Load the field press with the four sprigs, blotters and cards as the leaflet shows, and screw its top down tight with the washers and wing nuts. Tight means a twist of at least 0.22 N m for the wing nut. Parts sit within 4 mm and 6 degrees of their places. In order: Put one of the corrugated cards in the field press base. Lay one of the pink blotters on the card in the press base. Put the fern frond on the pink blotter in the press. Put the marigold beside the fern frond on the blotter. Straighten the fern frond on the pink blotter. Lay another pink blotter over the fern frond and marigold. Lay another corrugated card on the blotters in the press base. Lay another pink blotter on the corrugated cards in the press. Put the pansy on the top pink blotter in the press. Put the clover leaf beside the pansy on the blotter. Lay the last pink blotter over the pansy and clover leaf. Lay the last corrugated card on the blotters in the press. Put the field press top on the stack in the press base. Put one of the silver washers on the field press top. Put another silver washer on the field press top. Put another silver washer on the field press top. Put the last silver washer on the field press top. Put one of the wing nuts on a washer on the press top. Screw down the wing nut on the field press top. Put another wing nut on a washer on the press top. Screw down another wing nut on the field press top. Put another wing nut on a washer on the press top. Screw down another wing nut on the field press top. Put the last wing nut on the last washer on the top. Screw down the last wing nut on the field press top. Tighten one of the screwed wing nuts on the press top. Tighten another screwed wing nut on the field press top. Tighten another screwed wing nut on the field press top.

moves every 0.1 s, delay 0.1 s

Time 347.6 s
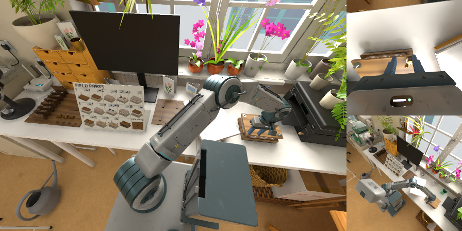C553 R615671348500600498401501513042e538574332 E420553

R507499530
R518501520
R523503504
R521502489
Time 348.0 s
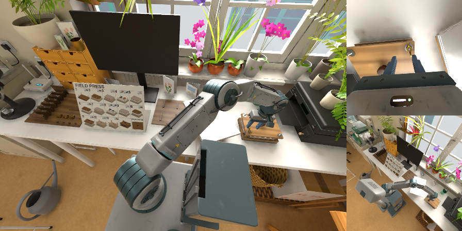C553 R618670358500600498401500512043e540581334 E420553

R515500477
R504499471
R492499471
R483500479
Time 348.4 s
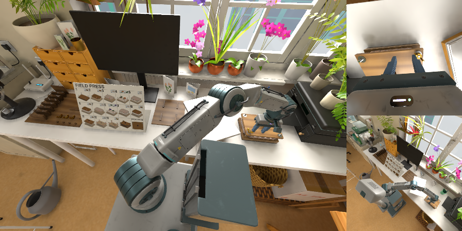C553 R622671349500600498401500513042e544583330 E420553

R477500494
R478500512
R484500525
R496500530
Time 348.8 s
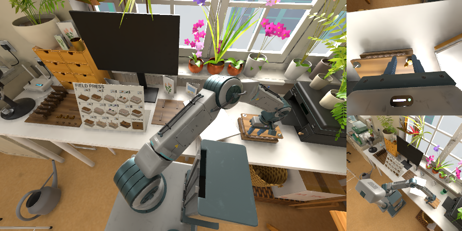C553 R615671349500600498401501513041e539574332 E420553

R508500530
R518500518
R523500502
R521500487
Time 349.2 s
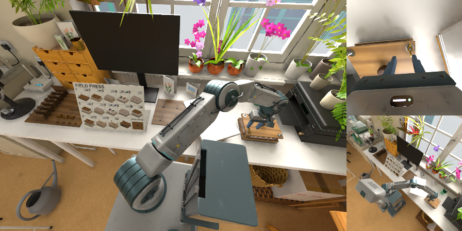C553 R620671357500600498401500513043e542583333 E420553

R514500475e508501491
R502500470
R491499472
R483499481
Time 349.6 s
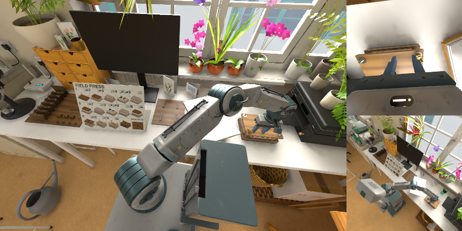C553 R622671349500600498401500513042e544583330 E420553

R477499497
R479500514
R487500525
R499500530
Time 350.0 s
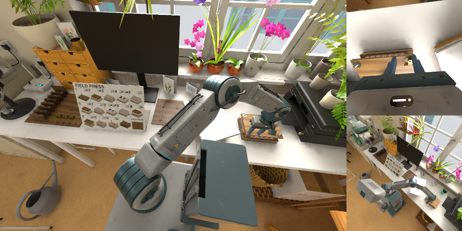C553 R615671349500600498401501513041e539575332 E420553

R511500529
R519501516
R522501499
R518500491
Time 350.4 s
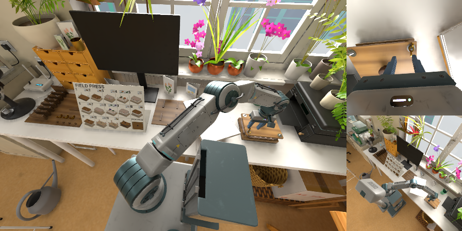C553 R620671357500600498401500512043e541582334 E420553

hold
hold
R500500500
hold
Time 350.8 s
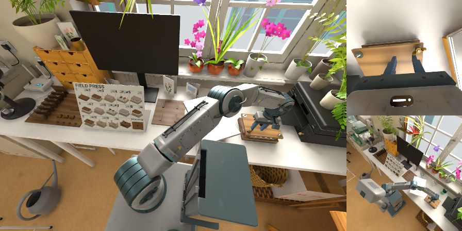C553 R623671355500600498401500513042e544585332 E420553

hold
R498489499
R495478498
R487473496
R480477495
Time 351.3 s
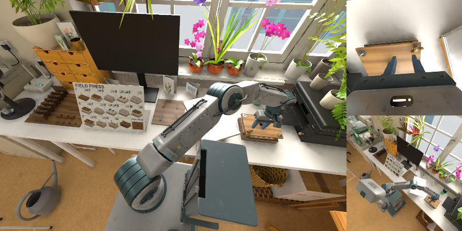C553 R622665355500600498401500513042e543582332 E420553

R478481494
R481484494
R488490496
hold
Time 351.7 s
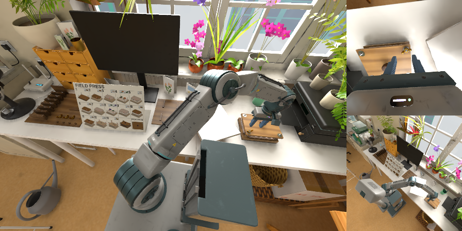C553 R614658352500600498401500513042e535570332 E420553

hold
hold
R500500499
hold
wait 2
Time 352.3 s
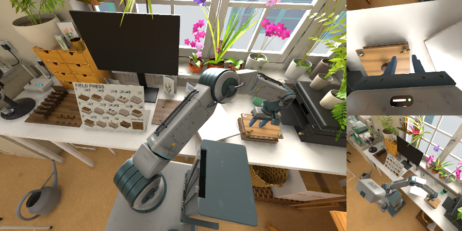C553 R613658352500600498401500513042e534568332 E420553

B504500500
B517500500
B533500500
B544500500
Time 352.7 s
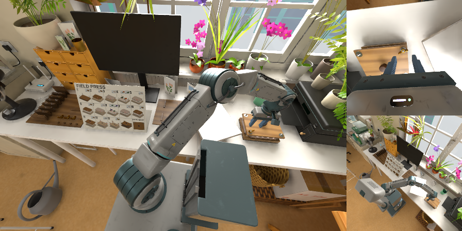C553 R613658352500600498401500513042e535568332 E420553

B545500500
B536500500
B520500500
hold
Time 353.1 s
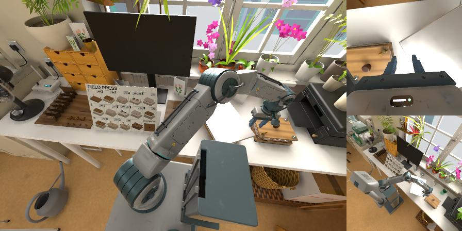C553 R613657352500600498401500513042e536569332 E420553

hold
hold
hold
hold
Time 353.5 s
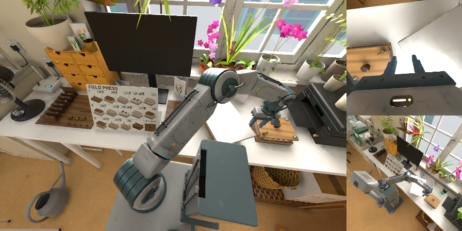C553 R613658352500600498401500513042e534568332 E420553

hold
R485499500500502500488
R468499501500504500500
R449497501500506500500
R437497500500508500500
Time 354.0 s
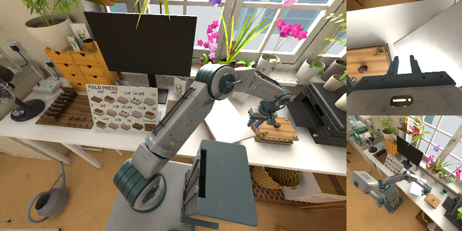C553 R607657352500600498401500515030e530564333 E420553

R429496499500509500500
R427495499499508500500
R427497501499508500500
R428499502499508501500
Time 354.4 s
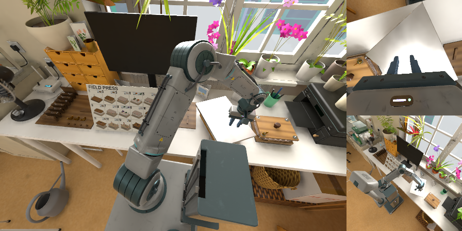C553 R579656352500600498404501527030e510548333 E420553

R428500503500507501500
R429499502500507501500e454479490
R428500502500506500500
R428501502499506500500
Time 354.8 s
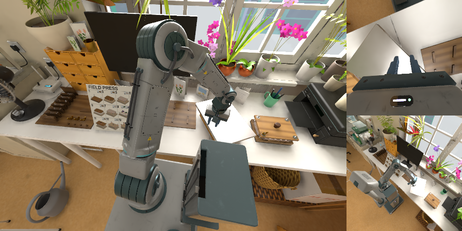C553 R546656353500600498407500538030e486536328 E420553

R429501502499505501500
R429500502500505501500
R426502502500505501500
R424503501500505500500
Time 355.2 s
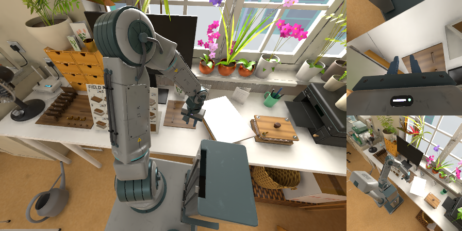C553 R520656354500600498410501544030e474531322 E420553

R425504501500504500500
R427503501500503501500
R429503501500503501500
R430504502500504501500
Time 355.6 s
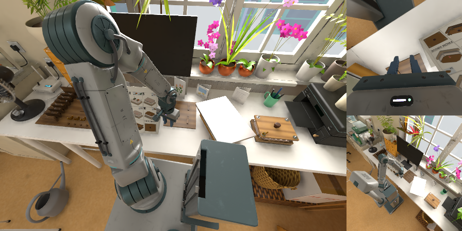C553 R489657355500600498413501549030e459528314 E420553

R430503502500504501500
R429502502500503501500
R428502502500503500500
R428503502500503500500
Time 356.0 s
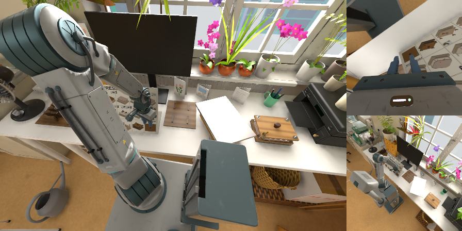C553 R459659355499600498416500554030e446528308 E420553

R429504503500503501500e461512489
R429505503500503501500e462514489
R428505504500504501500e463516489
R427504503500504501500
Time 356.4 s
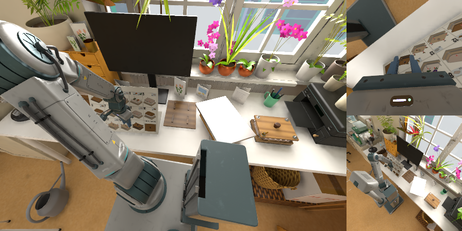C553 R430660356500600498418501557030e430533303 E420553

R427503503500503501500
R427503502500503500500
R428503502500503500500
R428503503500504501500
